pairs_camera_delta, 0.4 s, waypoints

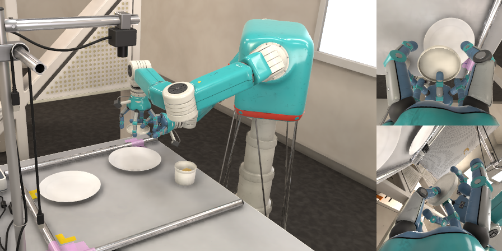R -164 11 1582, -78 20 -60, 7 -92 -39, 0, tips 0 -5 122, 75 0 122, 0 6 123, -81 0 120. L -181 7 1562, -7 92 39, -99 -10 6, 104, tips 0 58 123, 58 0 123, 0 -59 123, -59 0 123. Camera 792, 7 -92 -39

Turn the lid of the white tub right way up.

R: position x=+0 y=+0 z=+0 thumb thumb_x=+0 thumb_y=+10 thumb_z=-6 index index_x=+0 index_y=+0 index_z=+0 middle middle_x=+0 middle_y=-14 middle_z=-9 ring ring_x=-5 ring_y=+0 ring_z=-3 | L: position x=+0 y=-6 z=-2 grip=+1 thumb thumb_x=+0 thumb_y=+0 thumb_z=+0 index index_x=+1 index_y=+0 index_z=+0 middle middle_x=+0 middle_y=-1 middle_z=+0 ring ring_x=+0 ring_y=+0 ring_z=+0
